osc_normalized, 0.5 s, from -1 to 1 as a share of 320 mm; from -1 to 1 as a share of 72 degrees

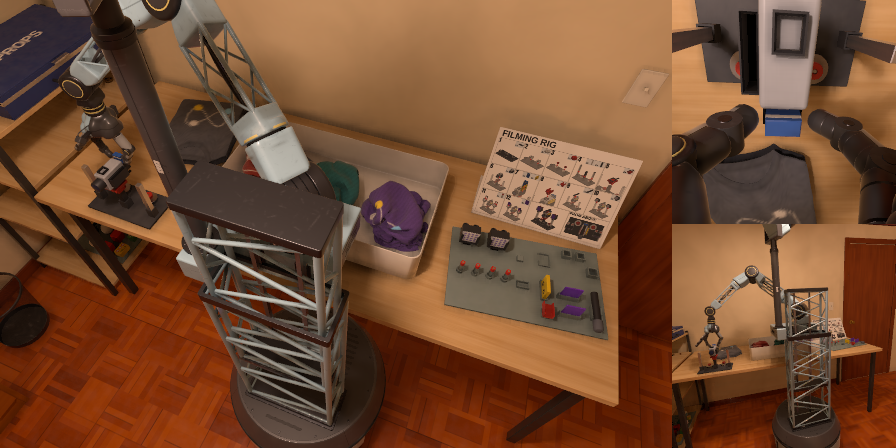R 204 716 201, -1 4 -100, 2 100 4, 43, tips 0 -35 176, 30 122 160, 0 32 178, -30 124 157. Base. Camera -507 -310 1181, 57 22 -79, 36 -93 0

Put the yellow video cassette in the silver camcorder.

[0.000, -0.003, 0.078, 0.000, 0.000, 0.000, 0.15, 0.000, -0.039, 0.000, 0.000, 0.000, 0.000, 0.000, 0.038, 0.000, 0.000, 0.000, 0.000, 0.000, 0.000, 0.000]
